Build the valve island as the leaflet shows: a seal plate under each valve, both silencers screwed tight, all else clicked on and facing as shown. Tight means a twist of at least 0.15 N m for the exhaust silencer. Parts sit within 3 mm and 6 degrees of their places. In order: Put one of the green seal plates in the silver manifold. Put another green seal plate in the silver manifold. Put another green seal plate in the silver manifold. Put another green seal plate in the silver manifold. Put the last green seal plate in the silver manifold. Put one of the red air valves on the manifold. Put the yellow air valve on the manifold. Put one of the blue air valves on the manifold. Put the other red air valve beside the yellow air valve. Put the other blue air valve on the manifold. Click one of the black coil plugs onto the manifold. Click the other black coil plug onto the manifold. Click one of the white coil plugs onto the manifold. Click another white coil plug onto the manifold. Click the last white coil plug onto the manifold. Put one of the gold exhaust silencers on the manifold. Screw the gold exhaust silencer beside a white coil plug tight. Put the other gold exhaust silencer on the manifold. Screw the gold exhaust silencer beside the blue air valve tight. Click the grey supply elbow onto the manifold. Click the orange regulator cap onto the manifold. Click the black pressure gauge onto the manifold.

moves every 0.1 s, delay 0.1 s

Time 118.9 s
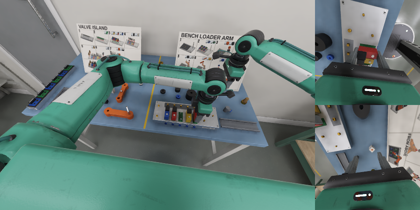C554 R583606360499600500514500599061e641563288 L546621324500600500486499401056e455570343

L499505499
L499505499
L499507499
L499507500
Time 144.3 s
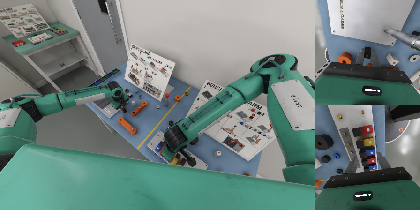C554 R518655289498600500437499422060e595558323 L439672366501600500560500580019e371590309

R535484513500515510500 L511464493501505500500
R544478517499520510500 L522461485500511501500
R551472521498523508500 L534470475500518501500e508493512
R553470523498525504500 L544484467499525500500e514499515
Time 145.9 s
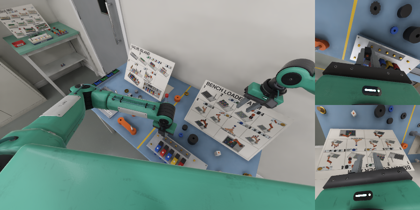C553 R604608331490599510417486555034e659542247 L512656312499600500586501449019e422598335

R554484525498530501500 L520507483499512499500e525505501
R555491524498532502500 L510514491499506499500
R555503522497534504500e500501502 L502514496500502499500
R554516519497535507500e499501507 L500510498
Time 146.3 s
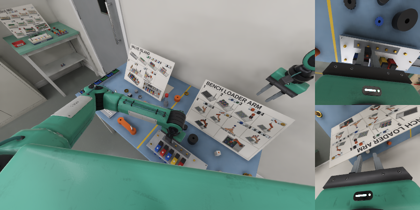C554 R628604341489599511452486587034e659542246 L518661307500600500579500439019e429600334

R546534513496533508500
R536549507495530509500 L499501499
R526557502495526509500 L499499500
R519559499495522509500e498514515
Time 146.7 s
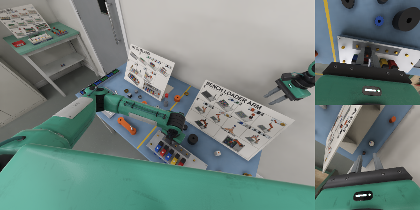C554 R645623345480598510497489599034e659547249 L518662307500600500579500439019e429601334

R515560497495518508500
R513561497496515507500
R510559496496512505500
R506554497497509504500
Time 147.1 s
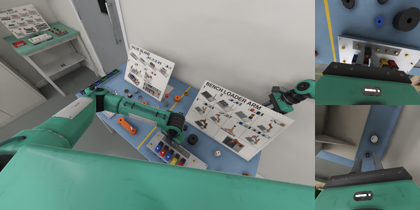C554 R651650344471595508521498598034e657555256 L518663307500600500579500439019e429601334

R503543497498506502500
R500531498
R499518499
R499510498
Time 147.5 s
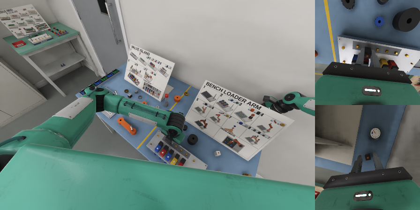C554 R652664344470595508526500597034e655562261 L518663307500600500579500439019e429601334

hold
hold
hold
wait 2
R497498499
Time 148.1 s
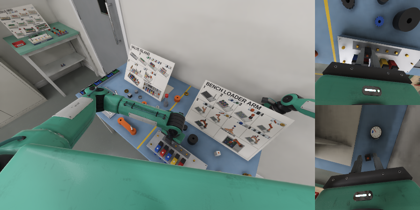C554 R653666344470595508526500597034e655562262 L518663307500600500579500439019e429601334

hold
R498498499
hold
hold
L499500499
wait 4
L500500499
L501500500500501500500
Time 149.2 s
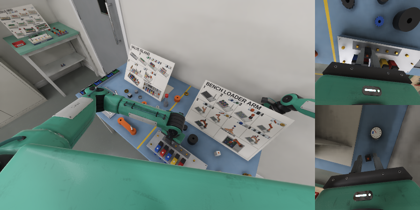C554 R652665344470595508526500597034e655562261 L518663307500600500579500439019e429601334

L501502500
L501504499
L500505499
L500506499
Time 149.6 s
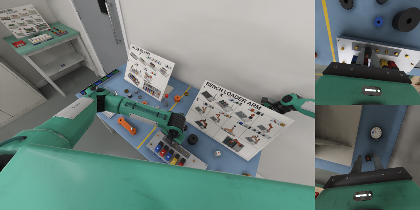C554 R652665344470595508526500597034e656562261 L519664307499600500579500438019e430602333

L500507499
L500507499
L500508499
L500509499
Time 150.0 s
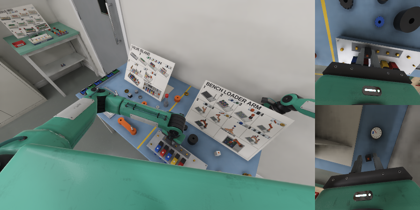C553 R652665344470595508526500597034e656562262 L519666308500600500579500438019e430603333

L499499499500500500500
L500499499
hold
hold
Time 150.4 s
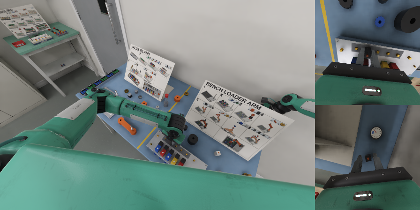C554 R652666344470595508526500597034e655562261 L519666307499600500579501438019e430603333

hold
hold
L500499499500500499500
hold
L500498499
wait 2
R501505498500498500500 L500498499500500499514
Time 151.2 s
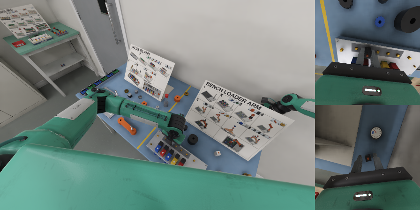C554 R652665344470595508526500597034e656562261 L519666307499600500579501438019e430603333

R503511498500496500500 L501498499500500499506
R502515499
R500514500
R500510499
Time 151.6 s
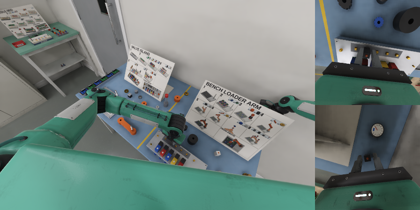C554 R653672343470595507522500597034e654566264 L519666307500600500579500438025e430603333

R500505499500500500476 L498497499
R499501499 L499491498
R498500499 L499486499
L499483499
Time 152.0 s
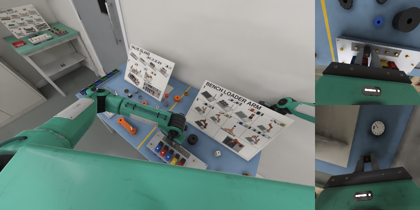C554 R654673343469595507522500597019e654567265 L519663307500600500579500438025e430601334

L499484499
L499488499
L499492500
hold
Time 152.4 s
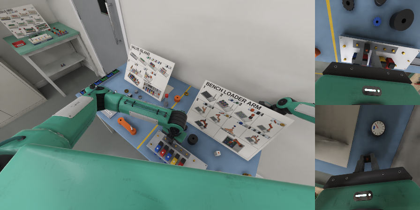C554 R654673343469595507522500597019e654567265 L519658307500600500579500438025e430600335

hold
L499499499
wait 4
L498500499
hold
hold
hold
R498488499 L495496505500500500509
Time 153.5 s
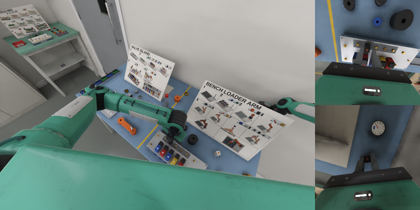C554 R654673343469595507522500597019e654567265 L519658307500600500579500438025e430599335

R496476499 L488494513500501500500
R494464500500501499500e505482491 L477496524500502500500
R491456501500502499500e505478491 L467501534500503500500
R487448502500502499500 L460502544500504500500
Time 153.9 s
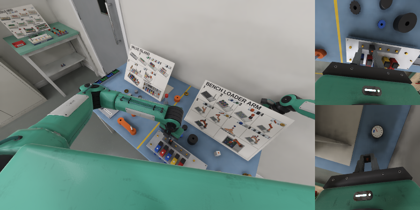C554 R652663344470595507523500597019e656560260 L512656315500600500577500437034e419595335

R483443501499503500500 L456503549500505500500
R480441501499504500500 L454503549500504500500
R479441502499505499500e503482488 L454502549501504500500e459482493
R477441503499505499500e501482493 L455501550501504500500e465482493
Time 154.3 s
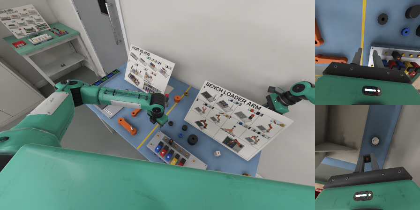C554 R645639345472596508528500596019e659552252 L494659336500600499573500432034e400588332

R475442504499505499500e500484496 L456500552500505500500e470484492
R470443503499506499500e500486498 L455500552500505500500e475485492
R466445500499506499500e499486499 L455501550501504500500
R461450495499506500500 L455501549501504500500
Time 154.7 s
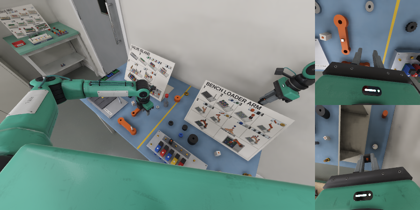C554 R634615346475596510537500593019e659545249 L475659358500600499568500427034e388581328

R457458491500506500500 L457501549500504500500
R451473486500506501500 L462502543500504500500
R447488481500505501500 L470503533501503500500
R446505477501504501500e500498499 L479509522501502500500
